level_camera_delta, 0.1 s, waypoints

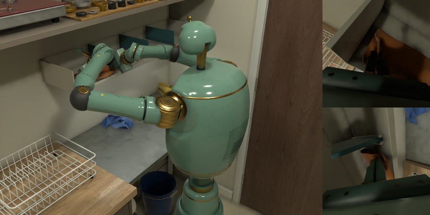R -260 607 1554, -66 56 51, 44 83 -34, 3. L -391 599 1409, -66 67 35, 39 -9 92, 7. Base. Camera 1919, 0 48 88, 100 1 0

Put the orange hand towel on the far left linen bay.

R499496499500500500497 L499494498501499500498 B500500500
